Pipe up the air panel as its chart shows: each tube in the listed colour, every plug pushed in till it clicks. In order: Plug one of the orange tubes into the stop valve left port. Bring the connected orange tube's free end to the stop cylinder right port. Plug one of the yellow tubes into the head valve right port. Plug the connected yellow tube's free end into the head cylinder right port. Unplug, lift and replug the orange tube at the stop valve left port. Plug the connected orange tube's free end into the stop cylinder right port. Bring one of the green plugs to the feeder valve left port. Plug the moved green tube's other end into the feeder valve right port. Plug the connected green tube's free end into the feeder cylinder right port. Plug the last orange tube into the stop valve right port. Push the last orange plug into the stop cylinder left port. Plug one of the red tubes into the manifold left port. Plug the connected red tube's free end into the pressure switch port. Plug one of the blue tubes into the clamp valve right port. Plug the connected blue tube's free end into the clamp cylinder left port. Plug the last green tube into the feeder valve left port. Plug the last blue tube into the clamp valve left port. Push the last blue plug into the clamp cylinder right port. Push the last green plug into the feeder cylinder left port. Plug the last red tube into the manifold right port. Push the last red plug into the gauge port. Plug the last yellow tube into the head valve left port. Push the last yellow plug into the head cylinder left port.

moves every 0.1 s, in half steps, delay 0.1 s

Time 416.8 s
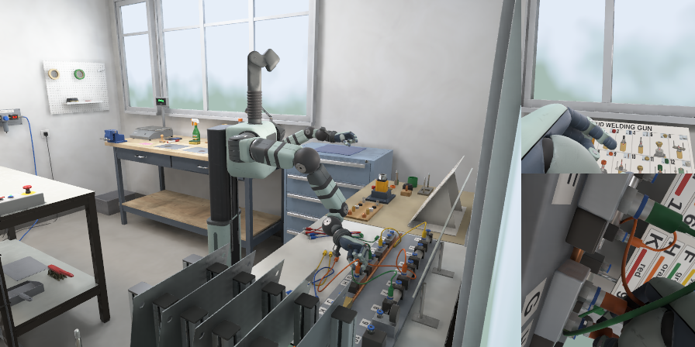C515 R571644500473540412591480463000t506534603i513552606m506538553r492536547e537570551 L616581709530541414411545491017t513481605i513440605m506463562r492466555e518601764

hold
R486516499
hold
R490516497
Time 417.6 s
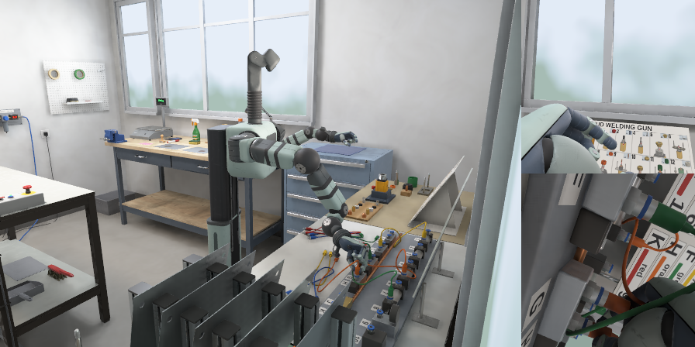C515 R571645500472540413591481462000t507534603i513552606m506538553r492536547e537570551 L616581709530541414411545491017t513481605i513440605m506463562r492466555e518601764

R491510498
hold
hold
hold
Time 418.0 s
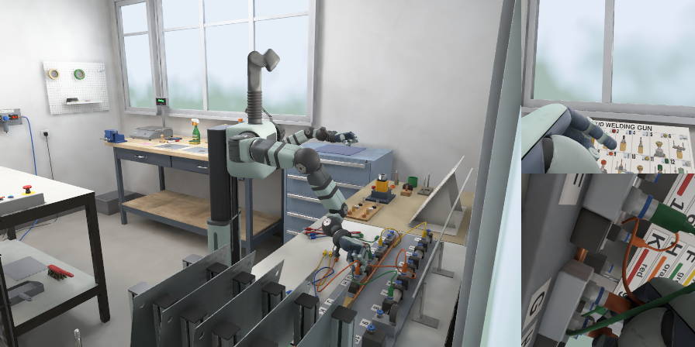C515 R571645500473540413591481463000t507534603i513552606m506538553r492536547e537570551 L616581709530541414411545491017t513481605i513440605m506463562r492466555e518601764

hold
hold
R496506499
R497500498t508519491i505473487m500500501r500499501
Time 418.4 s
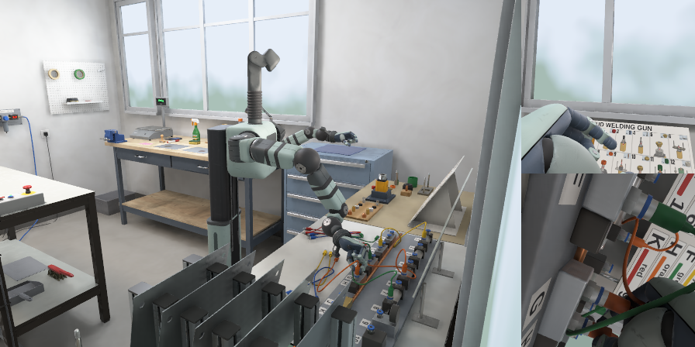C515 R571645500473540413591481463000t507534603i513552606m506538553r492536547e537570551 L616581709530541414411545491017t513481605i513440605m506463562r492466555e518601764

Rt506503498i502489495m500501503r500498505
R497500500t505489501i500504499m500499507r500499506
R498494509t505487501i499508499m500499504r500500506
R503484520t504487501i499509500m500500503r500499504
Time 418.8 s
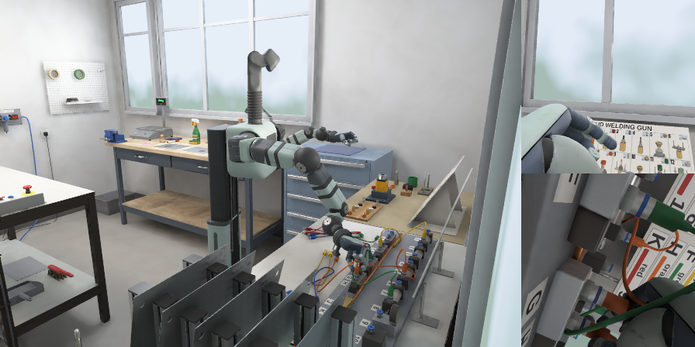C515 R571644500472541413591482462008t512525604i513555605m506537559r492535553e537569552 L616581709530541414411545491017t513481605i513440605m506463562r492466555e518601764

R507468530t501493501i499508500m500500502r500499503e519478522
R509456537501500498500t500498500e525458539
R509452532514498495500i500499500m499499503e509430522
R504454518527498491500e482410494
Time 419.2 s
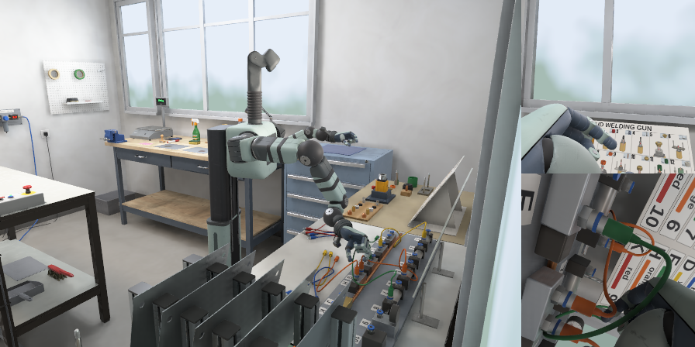C515 R573636507474545415591482462018t513519604i512562605m506537561r492534555e540559556 L616582709530541414411545491017t513481605i513440605m506463562r492466555e518601764

R500456507534498488500e456408469
R498456503535496487500m500500501
R494458505535496487500
R493460510537496488500
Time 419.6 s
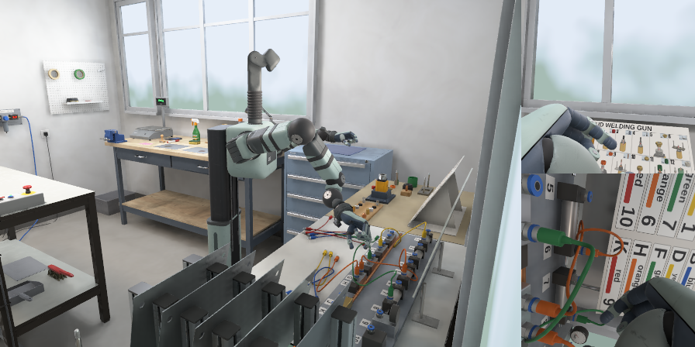C515 R574628509479565427590483460017t513519604i513560605m505536562r492534556e532544551 L616581709530541414411545491017t513481605i513440605m506463562r492466555e518601764

R488470519538496486500
R482484527537496485500
R478496529535496487500
R479506527537494488500
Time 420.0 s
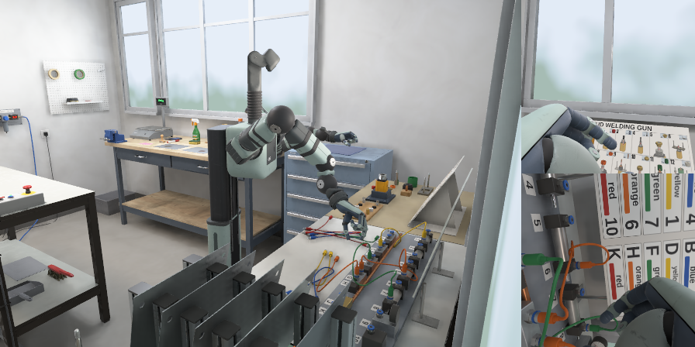C515 R571624515489584447590485458017t513519604i513560605m505536562r492534556e514534541 L616581709530541414411545491017t513481605i513440605m506463562r492466555e518601764

R478512526537494488500
R477514523538496486500e419528458
R477516523537496485500e419538461
R477518523535496487500e423544466
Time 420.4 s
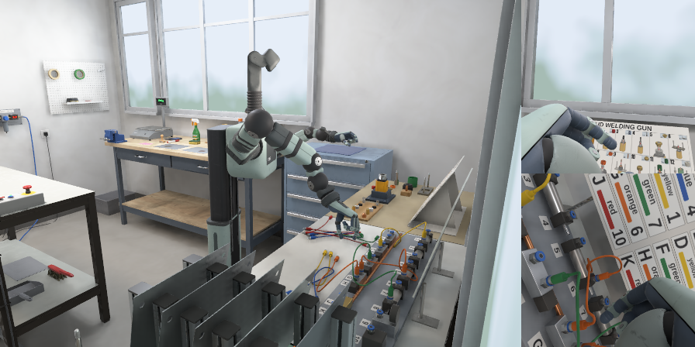C515 R567627522499596472590489457017t513519604i513560605m505536562r492534556e496536533 L616581709530541414411545491017t513481605i513440605m506463562r492466555e518601764

R479520524537496488500
R481522521537496488500
R480526520535496487500e430572479
R481528518535496487500e427580484
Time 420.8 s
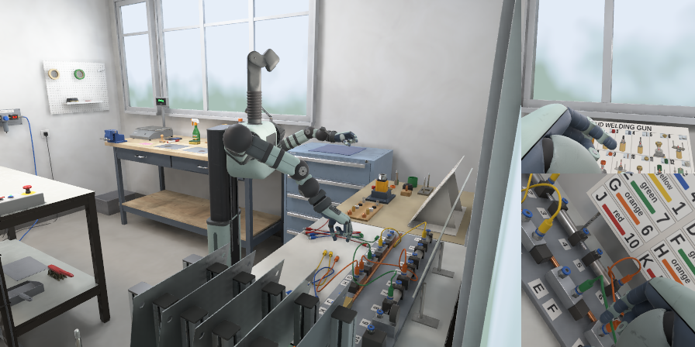C515 R564632528509600499590492457017t513519604i513560605m505536562r492534556e480546526 L616581709530541414411545491017t513481605i513440605m506463562r492466555e518601764

R482530517537496485500
R485532513535496487500
R486536512537496488500
R487538510537496488500
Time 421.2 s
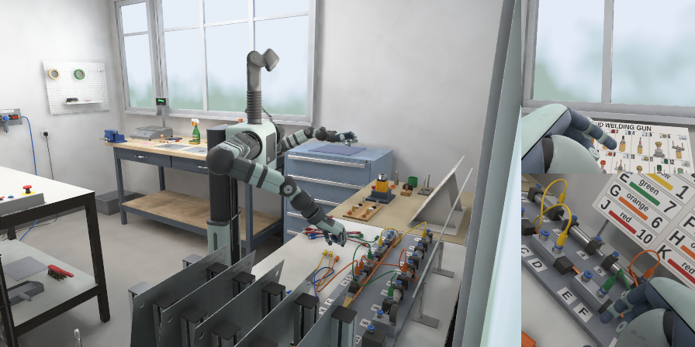C515 R561638532519595527591494458017t513519604i513560605m505536562r492534556e467563524 L616581709530541414411545491017t513481605i513440605m506463562r492466555e518601764

R490540507535496487500
R493540502535498487500
R496540499535498487500
R497536500533496487500
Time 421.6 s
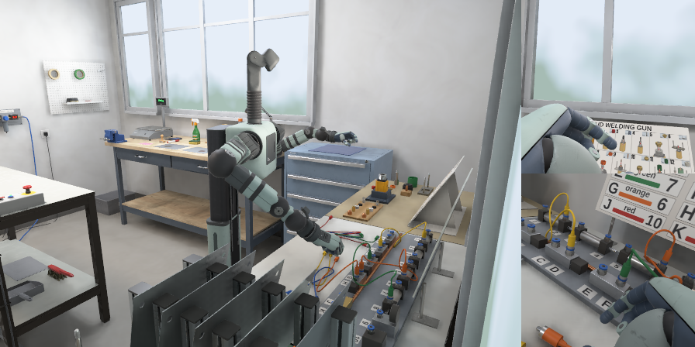C515 R560647534526582551591497459017t513519604i513560605m505536562r492534556e468565524 L616581709530541414411545491017t513481605i513440605m506463562r492466555e518601764

R496522502520496493500
hold
hold
hold
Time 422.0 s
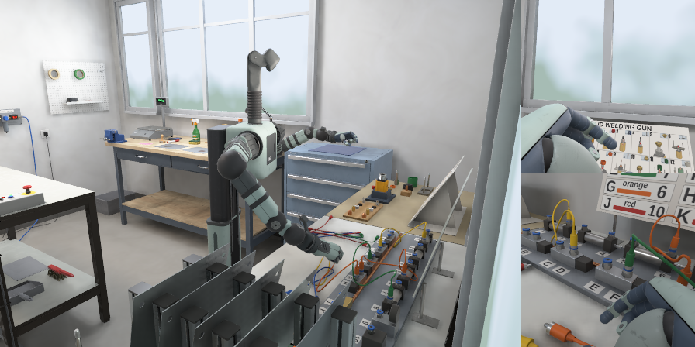C515 R559651534528573562592498460017t513519604i513560605m505536562r492534556e475566523 L616581709530541414411545491017t513481605i513440605m506463562r492466555e518601764

hold
hold
R510504523501504498500t500503500i500497500
R521512541500506497500
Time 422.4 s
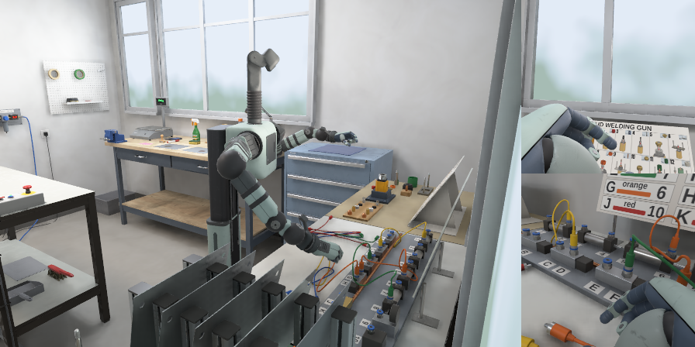C515 R560651535529573561591498460016t513519604i513560605m505536562r492534556e475566523 L616581709530541414411545491017t513481605i513440605m506463562r492466555e518601764

R523524543498508499500t501512497i502488497m500500498r500500498
R518532536500508500500t500501500i500498500m500501500r500499500
R509530522501504498500t500505499i500494499m500500499r500500499
R501520508t501512497i502488497m500500498r500500498
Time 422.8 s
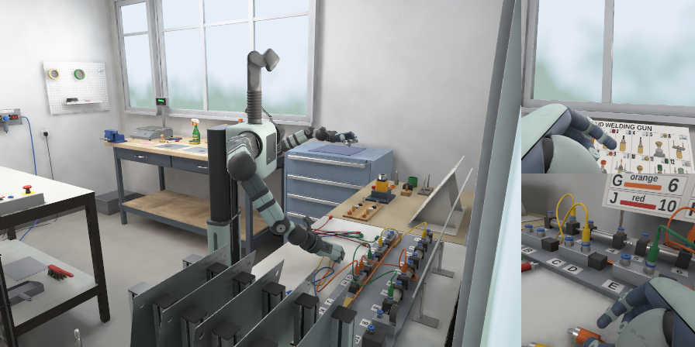C515 R564657544532573560589497455007t513526603i513553604m505537562r492534555e483568523 L616581709530541414411545491017t513481605i513440605m506463562r492466555e518601764

R499510502t499497501i499503501m500500501r500500501
Rt499494502
Rt499492502i498508502
Ri499504500
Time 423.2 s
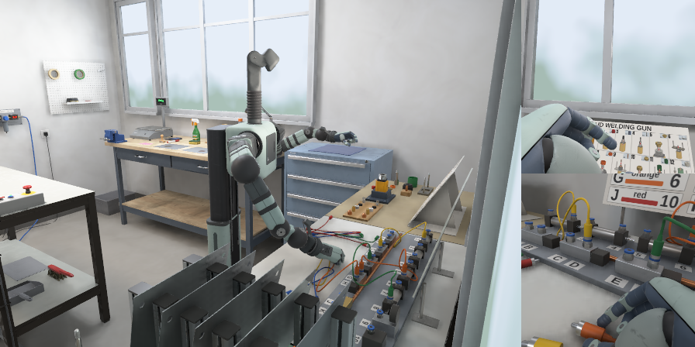C515 R565659544533573560589497455008t513525604i513555605m505536562r492533555e486570524 L616581709530541414411545491017t513481605i513440605m506463562r492466555e518601764

Rt499495501i500501500
Rt498496500
Rt497496500
hold
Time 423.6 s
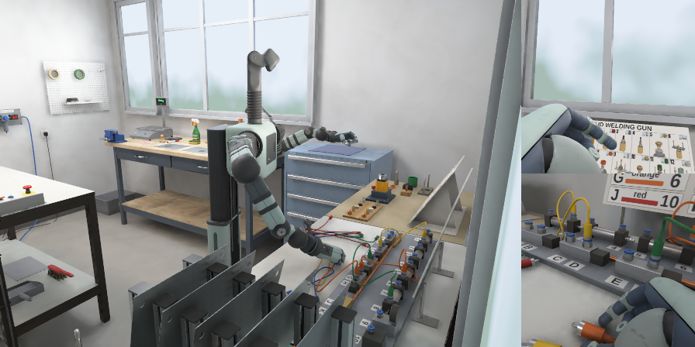C515 R565659544533573560589497455012t514522605i513557606m505537563r492533556e486570524 L616581709530541414411545491017t513481605i513440605m506463562r492466555e518601764

hold
hold
R496504499t498498501i500498500
R494508498t498503500i500495500
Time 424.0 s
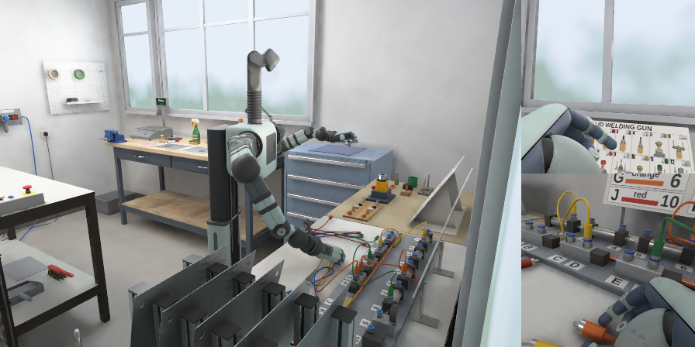C515 R565659544533573560589497455012t514522604i513557606m505537563r492533556e486570524 L616581709530541414411545491017t513481605i513440605m506463562r492466555e518601764

Rt498504500i500494500
Rt497505500i500494500
R498506499t497505500i500493500
Rt498505500i501492500
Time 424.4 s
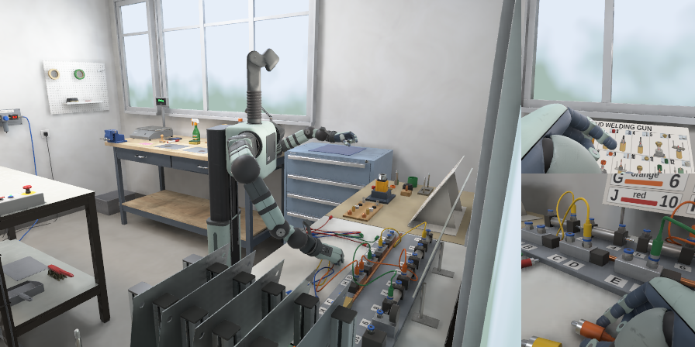C515 R565659544533573560589496455007t515525605i513552606m505537563r492533556e486570524 L616581709530541414411545491017t513481605i513440605m506463562r492466555e518601764

Rt498506499i501492499
Rt498505498i501493497
Rt498511496i502487495m500500498r500500498
Rt499517494i503482492m500500497
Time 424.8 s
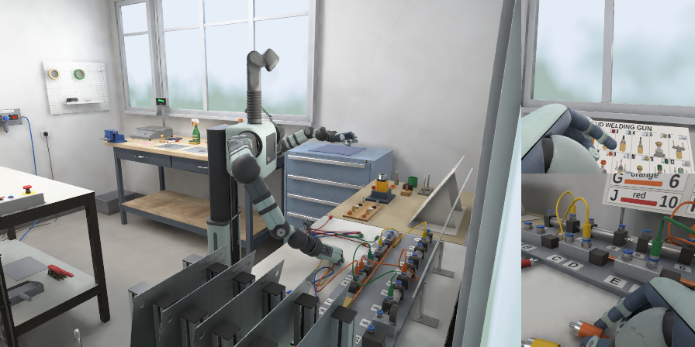C515 R565659543533573560589496455004t515526605i513549606m505537563r492533556e486570524 L616581709530541414411545491017t513481605i513440605m506463562r492466555e518601764

Rt499519493i503482492r500500497
Ri503482492m500500497
Rm500500497r500500498
Rt498517494r500500498
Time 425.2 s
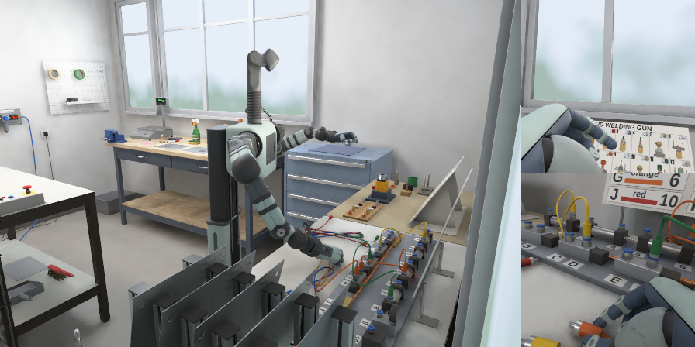C515 R565659543533573560589497455002t516528604i516548606m505537559r492534553e486570524 L616581709530541414411545491017t513481605i513440605m506463562r492466555e518601764

R497502500t499519493i501479490m500500497r500500498
R497488500t499520492i501478489r500500498
R500468500497500500500m500500498r500500498
R507444498490496500500t501518494i502481492m500500498r500500498
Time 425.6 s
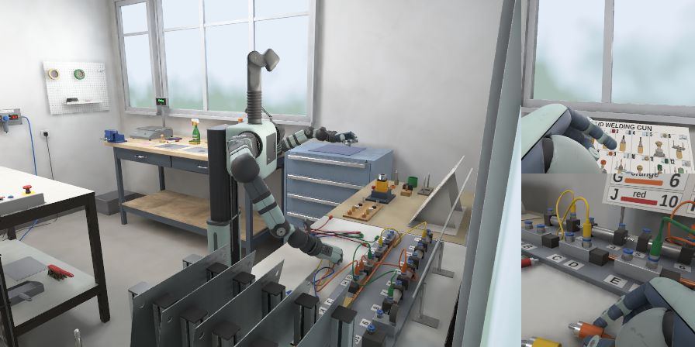C515 R564658543533573560589497455002t514528604i515548606m505537556r492534550e486570524 L616581709530541414411545491017t513481605i513440605m506463562r492466555e518601764

R511428496483492499500t502512496i500487495m500500498r500501498
R518424493476488499500t503510497i501490496e459468501
R522426491467486500500m500501498r500501499e470470503
R524426491464486500500r500501499
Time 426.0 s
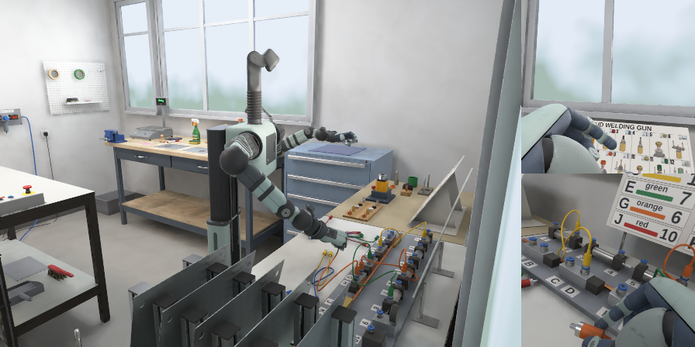C515 R568643542529581550592490462003t515527604i513548606m505537554r492534548e477563523 L616581709530541414411545491017t513481605i513440605m506463562r492466555e518601764

R526426492466486499500
R527428491464486500500
R527428491464486500500
R533430490464484500500
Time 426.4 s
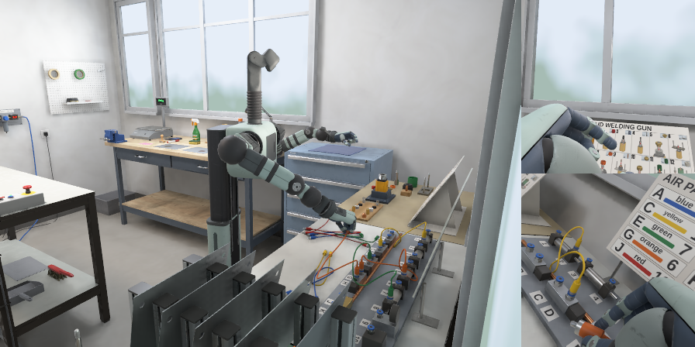C515 R574628539525592529595482476004t515527604i513548606m505538552r492535547e476555524 L616581709530541414411545491017t513481605i513440605m506463562r492466555e518601764

R537434488464484500500
R543440483466486502500
R549448479464488500500
R554458478464486500500
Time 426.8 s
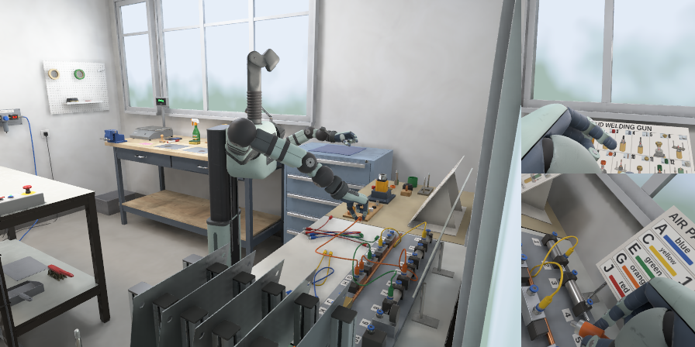C515 R583615534522597506597479492004t516527604i513548606m505538552r492535547e484542528 L616581709530541414411545491017t513481605i513440605m506463562r492466555e518601764

R558466477464486500500
R562476475464486500500
R563486473464488500500t500512496i502489496r499501499
R565494471464488500500t500514495i502487495
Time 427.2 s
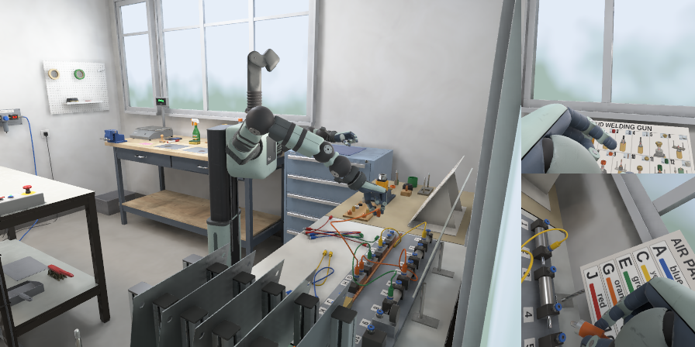C515 R596608528522596482598480509004t516527604i513548606m505538552r492535547e497533534 L616581709530541414411545491017t513481605i513440605m506463562r492466555e518601764

R565502471464488500500t500516494i502485494
R562510472464488500500t500518494i503482493
R561516473464488500500t501520493i504481492
R554530476465488503500t501521492i504478491e566536525
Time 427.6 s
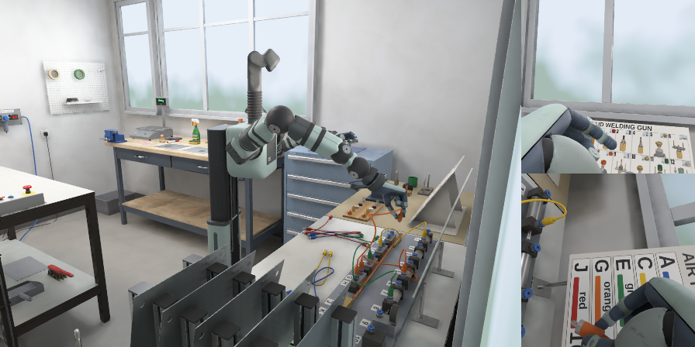C515 R611609521523588459596485523003t516528604i513548606m505538552r491536546e513534541 L616581709530541414411545491017t513481605i513440605m506463562r492466555e518601764

R543546480465490503500i504478490
R524562488463490502500
R507572498464490500500
R497572500473492502500t500518493i503481492
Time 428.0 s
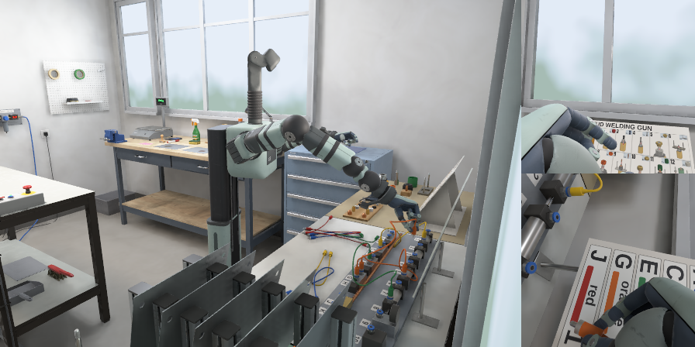C515 R619620517525575439594495534003t516528604i514548606m505538552r491536546e526541546 L616581709530541414411545491017t513481605i513440605m506463562r492466555e518601764

R496568502483494502500t499512496i501488495
R497552500490498500500t499510497i501490496
R496534499
R496514499
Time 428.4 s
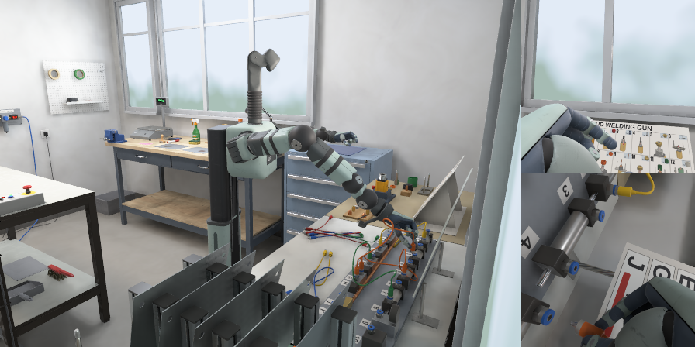C515 R619633517527568431593501537003t515527605i513548606m505538552r491536546e532550549 L616581709530541414411545491017t513481605i513440605m506463562r492466555e518601764

R496504499
hold
hold
hold
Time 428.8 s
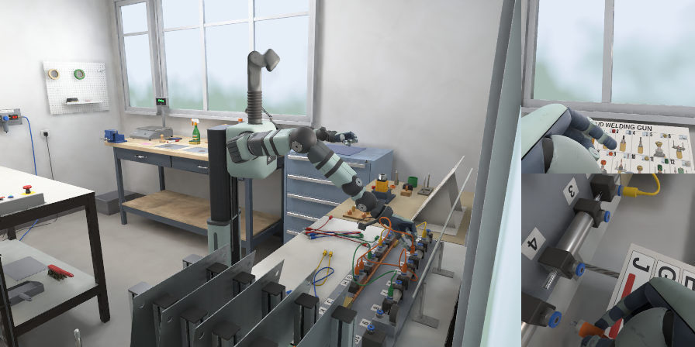C515 R619635517527568431593500537003t515527605i513548606m505538552r491536546e533551549 L616581709530541414411545491017t513481605i513440605m506463562r492466555e518601764

hold
hold
hold
hold
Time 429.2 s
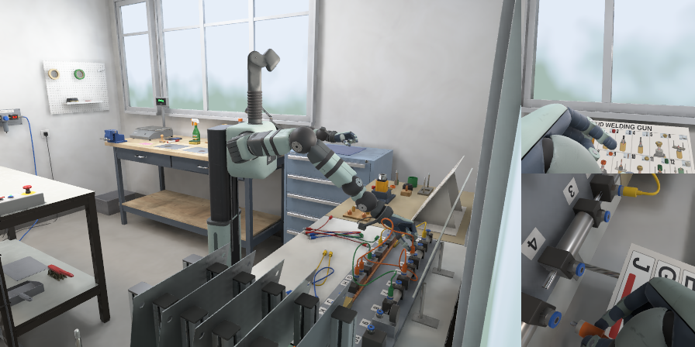C515 R619635517527568431593500537003t515527605i513548606m505538552r491536546e533551549 L616581709530541414411545491017t513481605i513440605m506463562r492466555e518601764

R498504499500500503500
R497510498500500507500
R497512498500500510500
R497512498500500507500t499510497i501491497
R497512500499500504500t499509497
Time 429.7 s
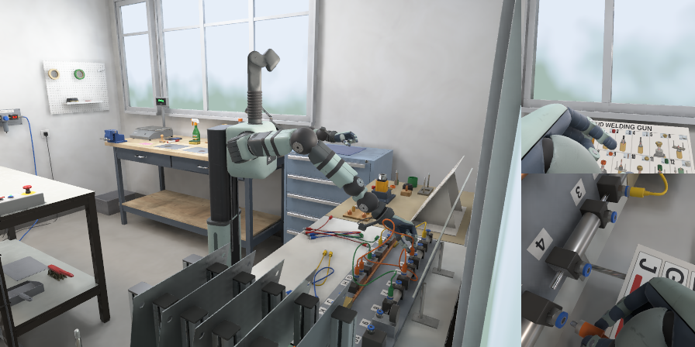C515 R619636516524569431593505537003t515527605i513548606m505538552r491536546e534552550 L616581709530541414411545491017t513481605i513440605m506463562r492466555e518601764

R497510500m500500501
R496508499501500498500r500500501
R496508499502500497500
R494508498501500496500
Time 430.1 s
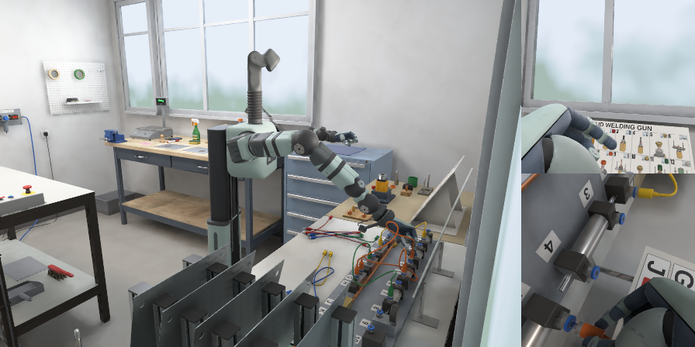C515 R619639517523569431593506537004t514527604i513549606m505538553r491536547e535554550 L616581709530541414411545491017t513481605i513440605m506463562r492466555e518601764

R494510498501498496500t501511497i502489497
Rt502512496i502488496
Rt502514496i502486495
Rt503515495i503484494
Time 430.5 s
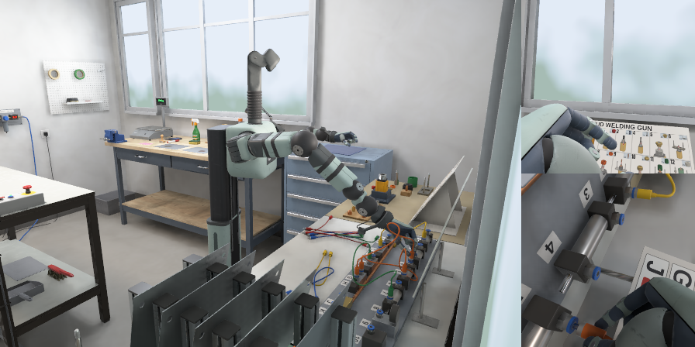C515 R619639517525569432593503537003t513528604i513549606m505538553r491536547e534555550 L616581709530541414411545491017t513481605i513440605m506463562r492466555e518601764

Rt503517494i503482493
Ri503481492
Rt503520492i504479490
R494510498503500500500t504527488i505472485
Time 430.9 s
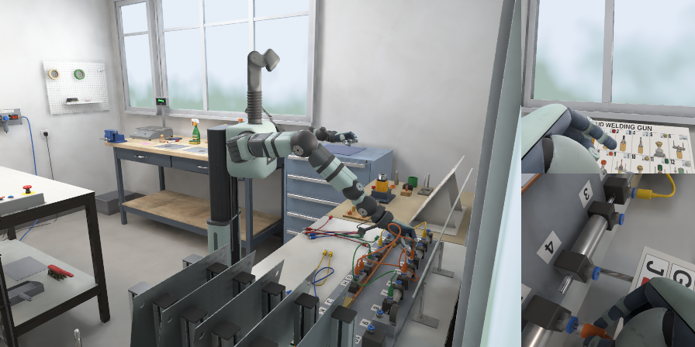C515 R619639517526569432593503538002t514528604i517548606m505538553r491536547e534555550 L616581709530541414411545491017t513481605i513440605m506463562r492466555e518601764

R491514496t504528487i502470483
R490514497502500497500i505471484
R490516497t506529486i506472485
hold
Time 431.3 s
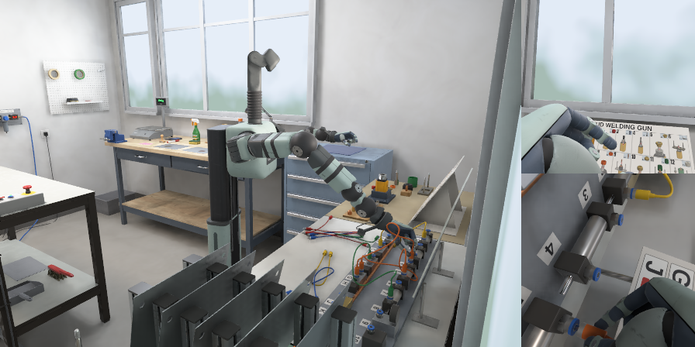C515 R619640517527569433593500538002t513528604i513548606m505538553r491536547e534555549 L616581709530541414411545491017t513481605i513440605m506463562r492466555e518601764

hold
hold
hold
R492516494503502500500
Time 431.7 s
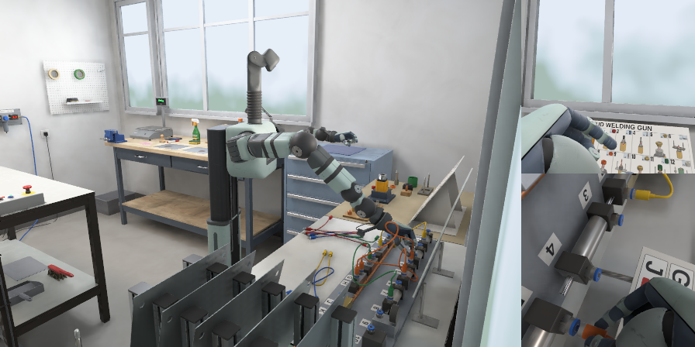C515 R619640517527569433593500538002t513529604i513548606m505538553r491536547e534556549 L616581709530541414411545491017t513481605i513440605m506463562r492466555e518601764

R491520496
R491522496504500498500t507528486m500500499r500500499
R491524496
R489524494502500501500
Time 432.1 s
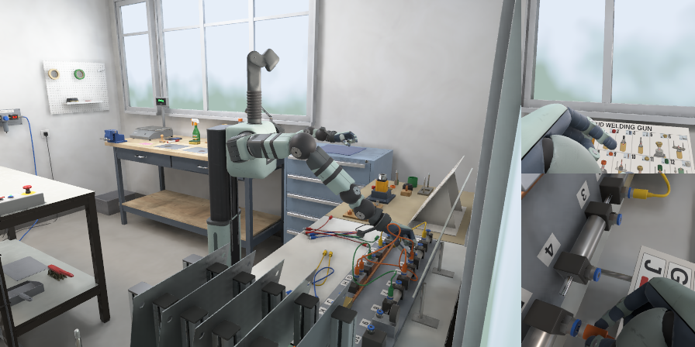C515 R618641517529569434593496537001t512529604i513549606m505538553r491536547e533557548 L616581709530541414411545491017t513481605i513440605m506463562r492466555e518601764

hold
hold
hold
R495508496t506521491i505478490
R497502498t502507498i501492498
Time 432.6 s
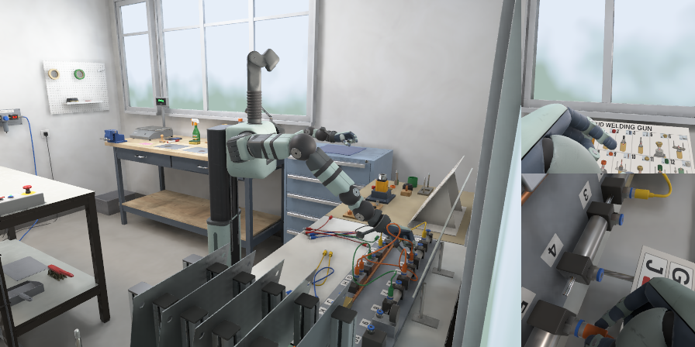C515 R618641517529569434593496537001t513529604i513549606m505538552r491536546e533557548 L616581709530541414411545491017t513481605i513440605m506463562r492466555e518601764

R498502499t499500500i500501500
R497500500t499500500e496504495
R492494507t500500499e494494495
R489482517t501500500i500500499
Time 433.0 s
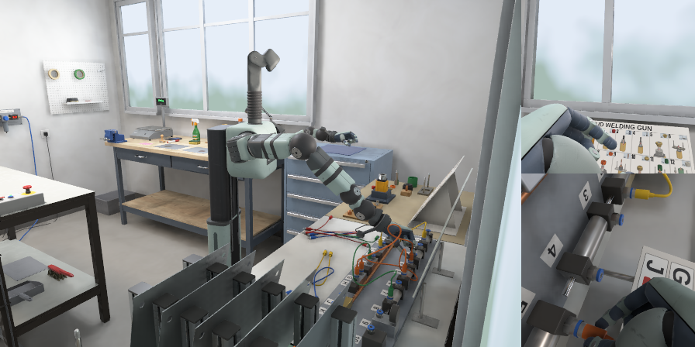C515 R618641517528569434593497537004t513527604i513551606m505538552r491536546e533557547 L616581709530541414411545491017t513481605i513440605m506463562r492466555e518601764

R484462531t501497499i500502499
R480444540502498501500t500493500i499507499m500499502r500499503
R482426534511492508500t499491501i499510500m500499503r501498505
R485418523521486519500m500499507r501498506
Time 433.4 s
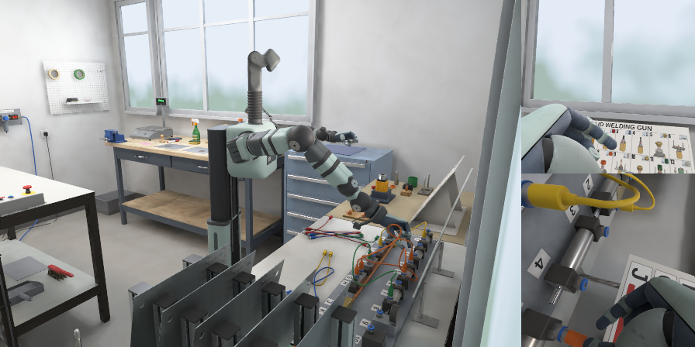C515 R616634523529570434593497537008t514525604i513553605m505538553r491536547e530548547 L616581709530541414411545491017t513481605i513440605m506463562r492466555e518601764

R478430529524484521500t499497500i500504500m500499506r500499505
R471450541523486520500t500499500m500500503r500500504
R462474556524486521500i500499500m500500502r500500503
R456494567526484522500m500500502e478482493
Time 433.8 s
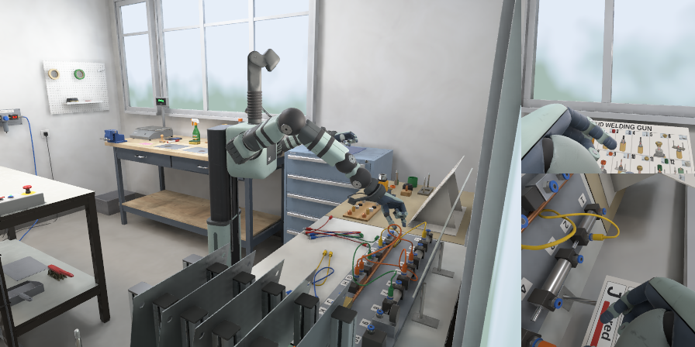C515 R610619532523584451587504548017t512519604i512560605m505536559r491534554e521533547 L616581709530541414411545491017t513481605i513440605m506463562r492466555e518601764

R451508571525482524500m500500502
R451514571525482524500m500500502
R451516571523482525500
R451516571523484525500
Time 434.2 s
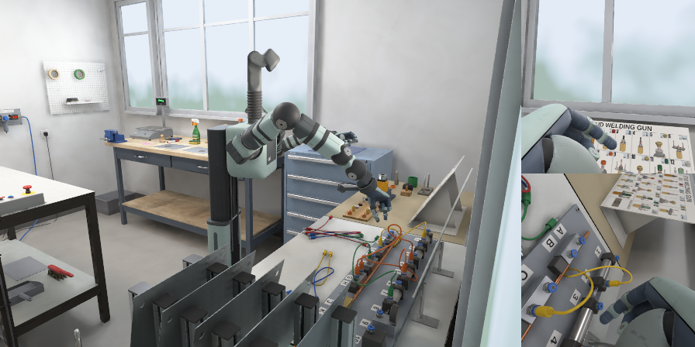C515 R601621547514594468580508559017t513519604i512560605m505536561r492534555e518531546 L616581709530541414411545491017t513481605i513440605m506463562r492466555e518601764

R453516572523484525500m500501501
R453516572523482525500
R451518571523482525500
R454518570523482525500
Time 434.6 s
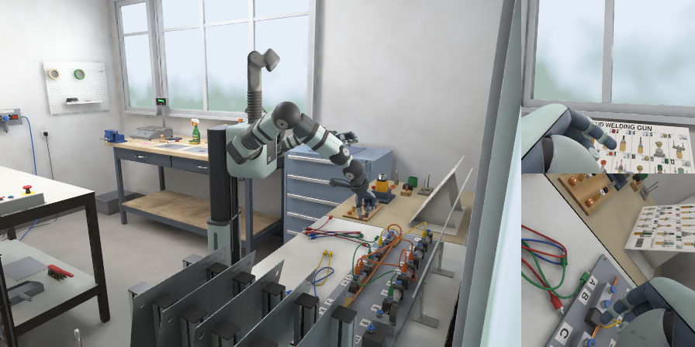C515 R590625563498599486570511570017t513519604i512560605m505536562r492534555e519531547 L616581709530541414411545491017t513481605i513440605m506463562r492466555e518601764

R453518572523482525500
R453518572522482527500
R453518572522482527500
R453518572522482527500
